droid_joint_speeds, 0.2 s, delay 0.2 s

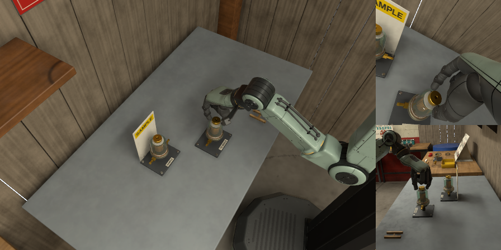R joints 10 -6 130 -16 -91 22, 483 -107 143, 0 0 -100, 80 -60 0, 16, tips 7 31 149, 32 78 150, 9 54 85, -13 51 74. Torso joints 766. Camera 414 503 974, 16 -55 -82, -96 -27 0

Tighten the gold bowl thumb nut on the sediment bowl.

[0.00, 0.00, 0.00, 0.00, 0.00, 0.00, 1.00, 0.029, 0.031, -0.002, -0.026, -0.035, -0.008, 0.000, 0.000, 0.000, 0.000, 0.000, 0.000, 0.000]
